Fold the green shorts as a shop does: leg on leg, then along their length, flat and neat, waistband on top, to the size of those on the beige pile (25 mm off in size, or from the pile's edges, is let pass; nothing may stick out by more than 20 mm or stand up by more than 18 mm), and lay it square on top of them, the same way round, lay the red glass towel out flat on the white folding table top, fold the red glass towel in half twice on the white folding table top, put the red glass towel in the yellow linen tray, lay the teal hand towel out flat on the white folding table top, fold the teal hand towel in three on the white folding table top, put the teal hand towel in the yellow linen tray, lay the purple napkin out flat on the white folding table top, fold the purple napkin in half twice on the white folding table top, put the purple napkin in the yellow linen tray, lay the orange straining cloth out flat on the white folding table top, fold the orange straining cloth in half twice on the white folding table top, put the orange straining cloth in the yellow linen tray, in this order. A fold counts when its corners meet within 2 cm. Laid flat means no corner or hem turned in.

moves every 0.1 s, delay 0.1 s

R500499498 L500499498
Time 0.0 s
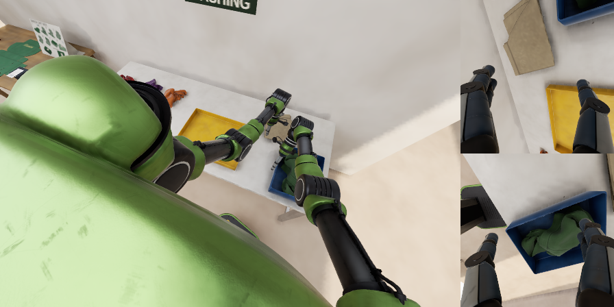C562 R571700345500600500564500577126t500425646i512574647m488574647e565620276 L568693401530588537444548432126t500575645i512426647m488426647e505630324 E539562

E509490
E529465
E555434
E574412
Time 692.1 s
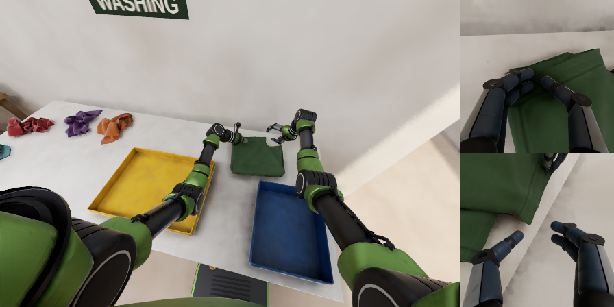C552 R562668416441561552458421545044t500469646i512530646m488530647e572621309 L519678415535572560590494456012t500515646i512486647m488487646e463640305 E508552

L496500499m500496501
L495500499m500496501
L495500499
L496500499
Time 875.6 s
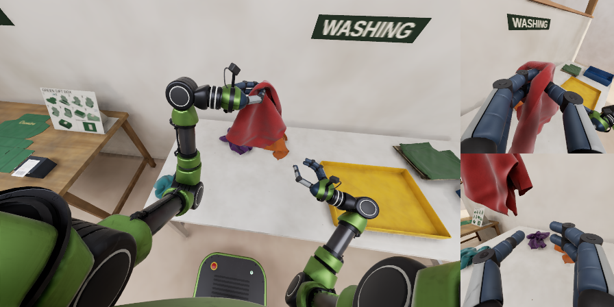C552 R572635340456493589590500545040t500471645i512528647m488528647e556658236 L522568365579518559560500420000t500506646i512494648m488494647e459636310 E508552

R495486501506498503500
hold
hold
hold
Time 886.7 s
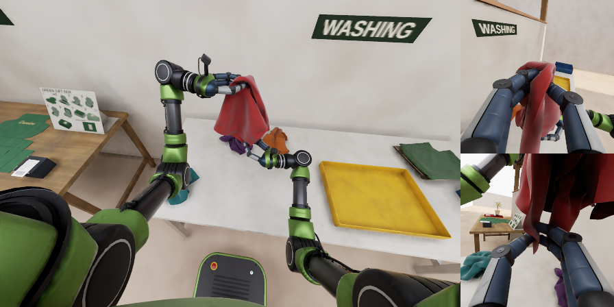C553 R517630366421480558561476575000t500494646i512505648m488505648e560654263 L508568375598509519519500402000t500506646i512494648m488494647e448625321 E508552

hold
Ri500474484m500473484
Rt500530479
hold
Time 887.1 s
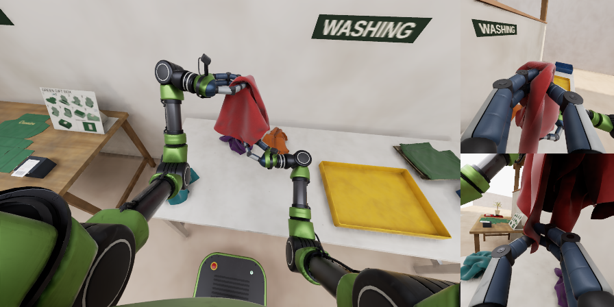C553 R517630366421480558561476575000t500496645i512503647m488504647e560654263 L508568375598509519520500402000t500506646i512494648m488494647e448625321 E508552

Ri500475485
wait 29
R504496497501501500500 L499500499
R510491495502503499500 L498500499
R517485492503506498500 L497501499500499500500
R522480490503508498500 L496501498500498501500
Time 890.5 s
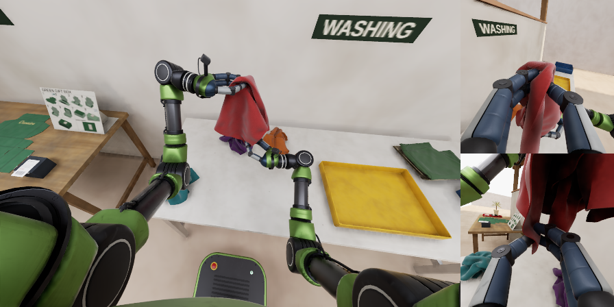C553 R519628365422479559563474574000t500496645i512503647m488504647e560654262 L508568375598509519520500402000t500506646i512494648m488494647e448625321 E508552

R524476489504509498500 L496502498500497501500
R524474490504509497500 L495502499
R523472492504509497500 L495503499500498501500
R522472494504509497500 L496503500500498501500
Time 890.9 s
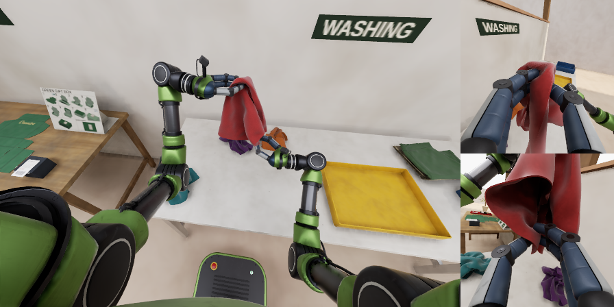C553 R528620362428479566569469565000t500496645i512503647m488504647e561655258 L506569375597510522522500403000t500506646i512494648m488494647e447626321 E508552

R522471495504509496500 L496503499500497501500
R521470495505508495500 L497503499500498501500
R521469496505508495500 L497503498500498502500
R521469496505507495500 L497504498499498502500
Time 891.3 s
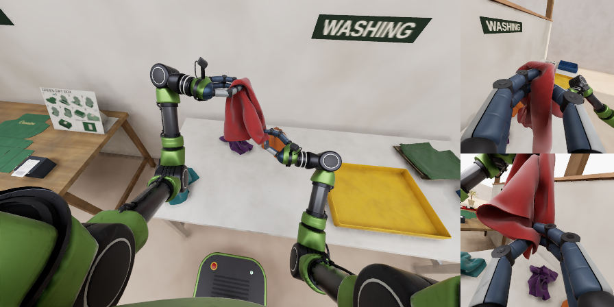C553 R536610361434479572574462556000t500496645i512502647m488504647e562655257 L505571376596511525525500403000t500506646i512494648m488494647e446628319 E508552

R521470497505507495500 L497504498499498502500
R520470498505507495500 L497504498499498502500
R518468499505508495500 L497504498500498502500
R516467499505508495500 L497504498500498502500
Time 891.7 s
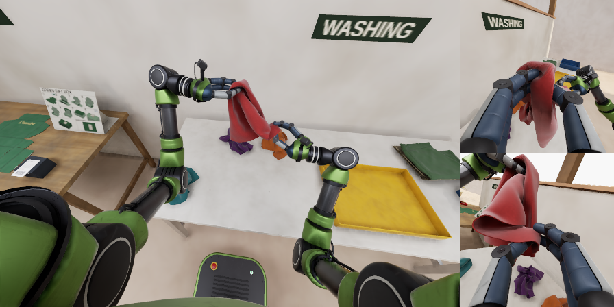C553 R543600361439479577575455548000t500496645i512502647m488503647e565654260 L504573376595514527527500404000t500506646i512494648m488494647e446628319 E508552

R513466498505508494500 L497505498500498502500
R510465498505508494500 L498505498499498502500
R507463499505508494500 L499505497499498502500
R503463500505507495500 L499506497499498502500
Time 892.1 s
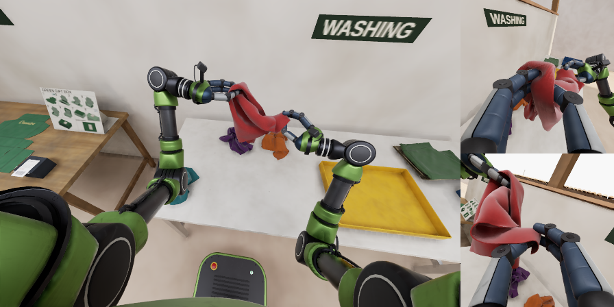C553 R548588361445479581576447537000t500497645i512502647m488503647e568652265 L503575375594516529530500405000t500506646i512494648m488494647e445629318 E508552

R500500499500500500500 L500499499500500500500
hold
hold
R500500499
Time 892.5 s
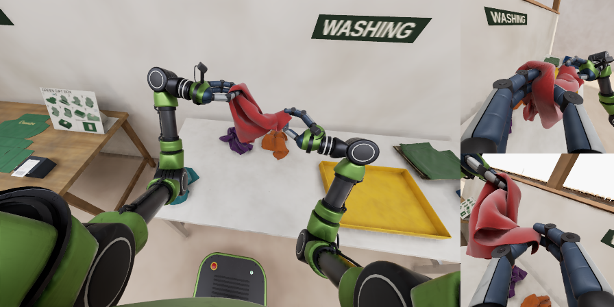C553 R548587361446479581576446536000t500497644i512502646m488503647e569652267 L503575375594517530530500405000t500506646i512494648m488494647e445630317 E508552

hold
hold
hold
hold
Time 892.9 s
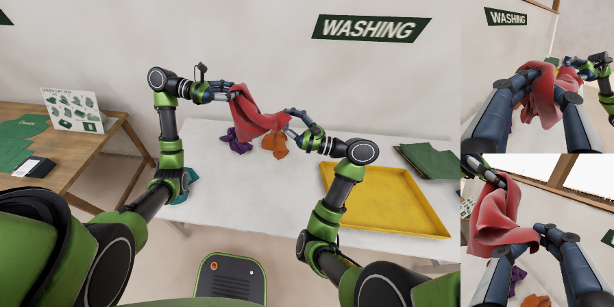C553 R548587361446479581576446537000t500497644i512502646m488503647e569652266 L503575375594517530530500405000t500506646i512494648m488494647e445630318 E508552

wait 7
Rt500525484i500479488m500478487 Lt500472482i500525486m500522488
Rt500522487i500482490m500481489 Lt500475485i500522488m500519490
Rt500519489i500484492m500483491 Lt500478487i500520490m500517491
Rt500518491i500485493m500484492 Lt500479489i500519491m500515493
Rt500516492i500486494m500485493 Lt500481490i500518492m500514493
Ri500487493m500486493 Lt500482490i500517492
Rt500515492i500487493 Lt500482491i500516493m500513494
Rt500514493i500488494m500487494 Lt500483491
hold
R500496499 Lt500483492i500515493m500512495
R500492499501501499500 L500500498t500484492
R500487499501502498500m500488494 L500502498500499501500
R499484500502503498500t500513494i500489495 L500503498
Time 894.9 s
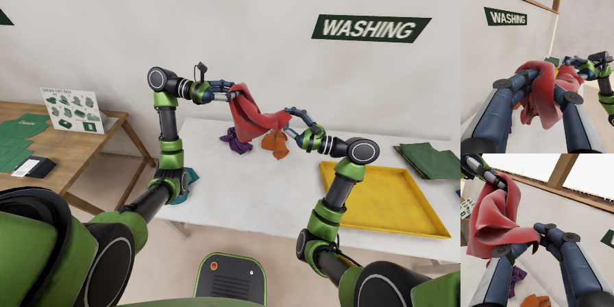C553 R548586361446479581576446536000t500496645i512503647m488503648e569651267 L503575375594517530530500405000t500506646i512494648m488493647e445630318 E508552

R499482500502503498500 L499503498500499501500
R499481501502503497500 L499503498499499501500
R499481501502503497500 L500504498499499502500
R499480501502503497500 L500504498
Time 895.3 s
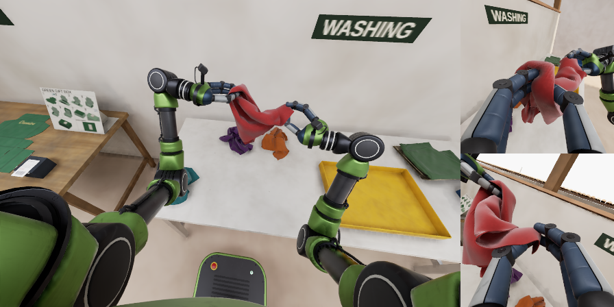C553 R548581362448479583575443532000t500496645i512503647m488504648e570650271 L503576375593518531531500405000t500506646i512494648m488493647e445630317 E508552

R499481501503503497500 L500504498500499502500
R499481500503503497500 L500503498
R498481500503503498500 L500503498500499501500
R498481501502503498500 L500503498499499501500
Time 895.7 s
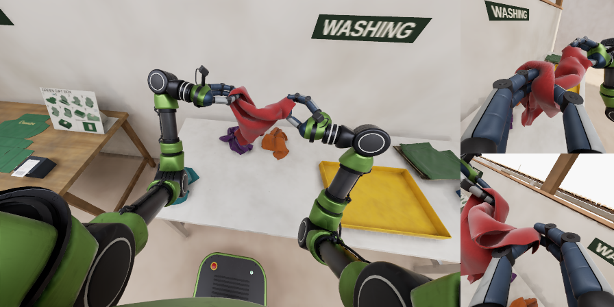C553 R548574362450478584574439528000t500496645i512503647m488504648e571647276 L503578375593520532532500405000t500506646i512494648m488493647e446631316 E508552

R498481501502503497500 L500503497499499502500
R498481501502503497500 L500503497
R498481501502503497500 L501503498500499502500
R498481501502503497500 L501503498
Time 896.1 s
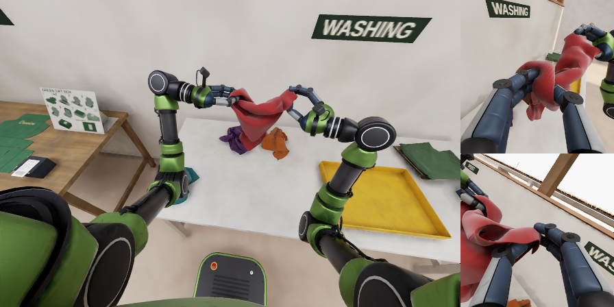C553 R548568363453478585573436524000t500496645i512503647m488504648e572644281 L503579375592522533533500406000t500506646i512494648m488493647e446632316 E508552

R498481501503504497500 L501503498500499502500
R498481501503504497500 L500503498499499501500
R498481502503504497500 L500503498499499501500
R497481502502503497500 L500503498499499501500
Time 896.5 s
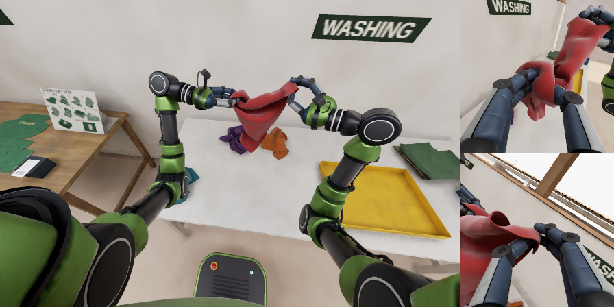C553 R547561364456477587572433519000t500496645i512503647m488504648e573641286 L503581374591524534535500406000t500506646i512494648m488493647e446632315 E508552

R497482501502503497500 L501502498500499502500
R497481501502503497500 L501502498500498502500
R497481501502504497500 L501502498
R497481501503503497500 L500503497499499502500
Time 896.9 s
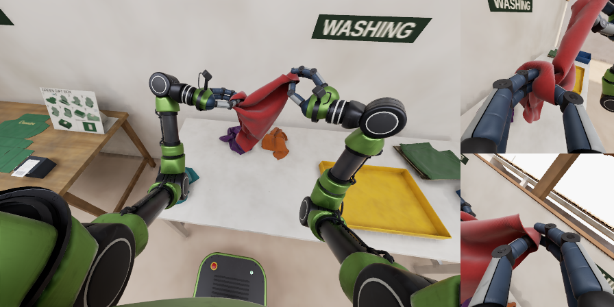C553 R546555365458477588570430515000t500496645i512503647m488504648e573637291 L504582374590526535536500407000t500506646i512494648m488493647e446633314 E508552

R496482501502503498500 L500502497499499502500
R496481502502502499500 L501502498
R495481502502502499500 L501502498500499501500
R495482502 L501503498500499501500
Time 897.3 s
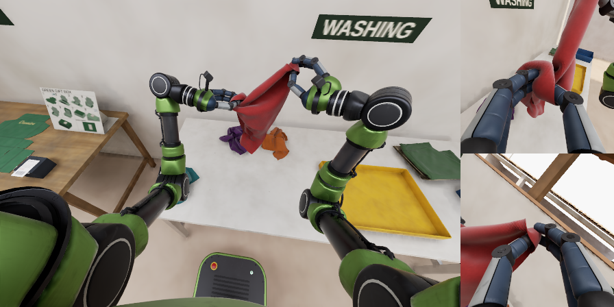C553 R545549366461475589568428510000t500496645i512503647m488504648e573633296 L504583374589528536537500407000t500506646i512494648m488493647e447633314 E508552

R493483502502501499500 L501502498500499502500
R492483502501501499500 L501502498
R491483502501501499500 L501502497499499502500
R491484503501502499500 L501502497
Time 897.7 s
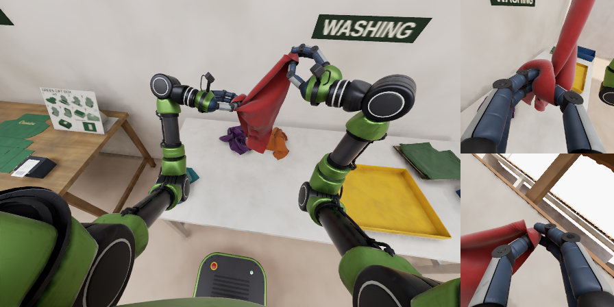C553 R543543368461474589568427508000t500496645i512503647m488504648e572628301 L504584374588530537538500408000t500506646i512494648m488493647e447633314 E508552

R490484503502501498500 L502502497
R489485503502501499500 L502502498500500501500
R489485502502501499500 L502502498500499502500
R489485502 L502502498499499502500
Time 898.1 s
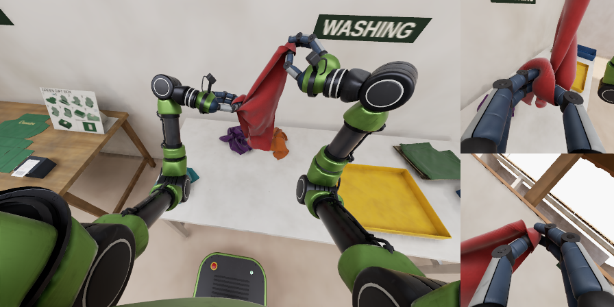C553 R540537369462473589567426506000t500496645i512503647m488504648e570624306 L505585373587531537539500408000t500506646i512494648m488493647e448634313 E508552

R489485502501502499500 L502502497
R488485502501501499500 L502502497499500501500
R490487502501501499500 L502502498500500501500
R492490502501501499500
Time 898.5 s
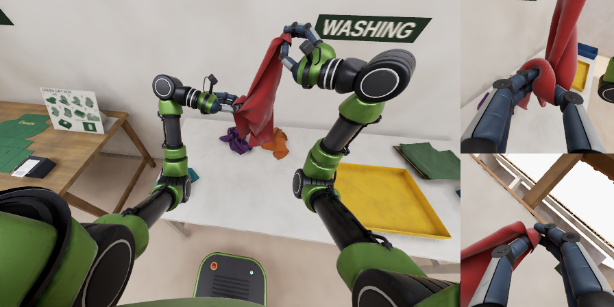C553 R536533370463473589566425504000t500496645i512503647m488504648e566620310 L506586373586533538540500408000t500506646i512494648m488493647e448634313 E508552

R496494501
L500500498
R500497498 L500500498
hold
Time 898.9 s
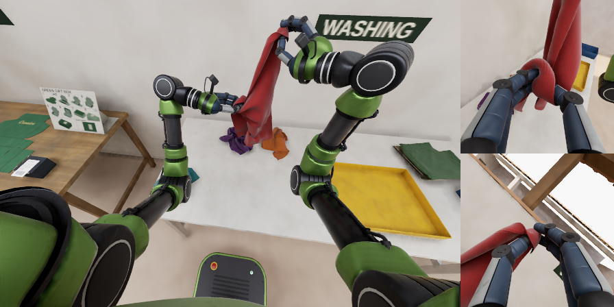C553 R534530371464473589565424503000t500496645i512503647m488504648e564618311 L506586373586534538540500408000t500506646i512494648m488493647e449634313 E508552

hold
hold
hold
hold
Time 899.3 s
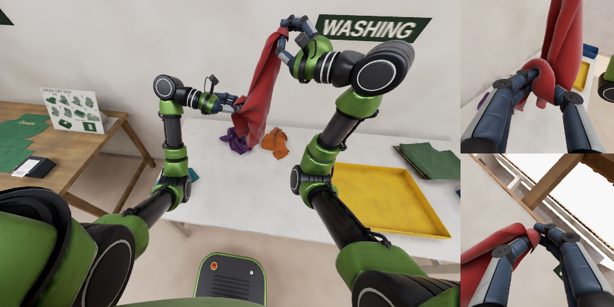C553 R534530371464473589565424503000t500496645i512503647m488504648e564617312 L506586373586534538540500408000t500506646i512494648m488493647e449634313 E508552

hold
hold
hold
hold
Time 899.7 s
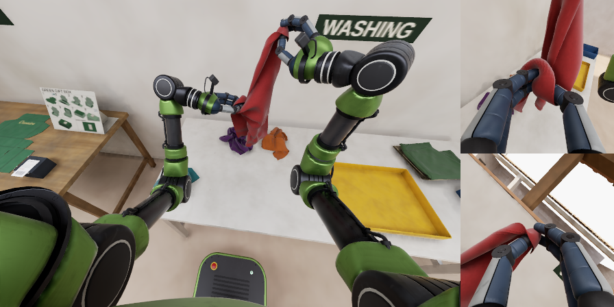C553 R534530371464473589565424503000t500496645i512503647m488504648e564617311 L506586373586534538540500408000t500506646i512494648m488493647e449634313 E508552

hold
hold
hold
hold
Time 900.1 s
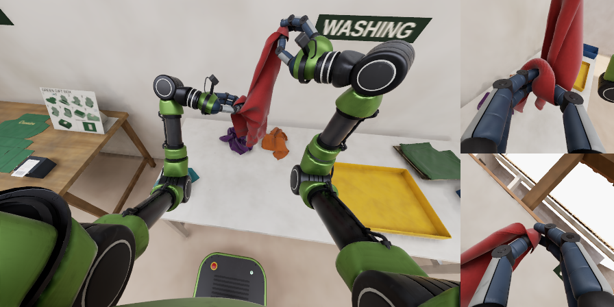C553 R534530371464473589565424503000t500496645i512503647m488504648e564617311 L506586373586534538540500408000t500506646i512494648m488493647e449634313 E508552

hold
hold
hold
hold
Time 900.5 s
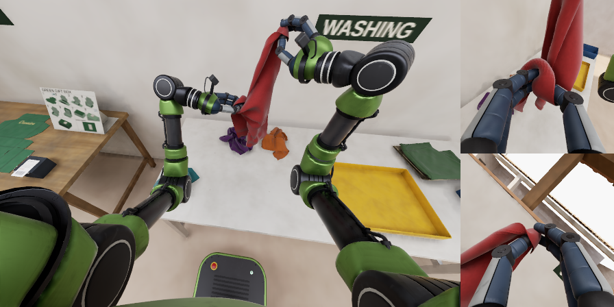C553 R534530371464473589565424503000t500496645i512503647m488504648e564617311 L506586373586534538540500408000t500506646i512494648m488493647e449634313 E508552

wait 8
Lt500485492i500514493m500511494
Lt500496496i500503496m500501497
Lt500517500i500483500m500483500
Lt500527500i500470499m500475500
Lt500532500i500469500m500472501
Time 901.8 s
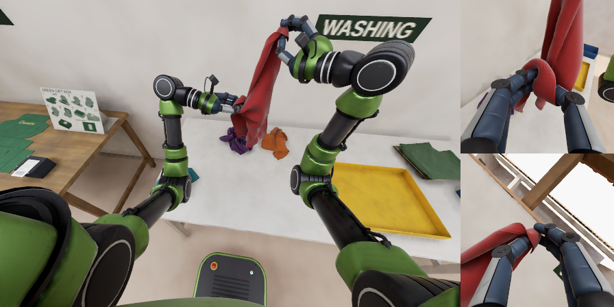C553 R534530371464473589565424503000t500496645i512503647m488504648e564617311 L506586373586534538540500408000t500508645i512492647m488491646e449634313 E508552

Lt500529498i500475499m500479500
Lt500521497i500485498
Lt500514497i500494499m500495499
Lt500503500i500501500
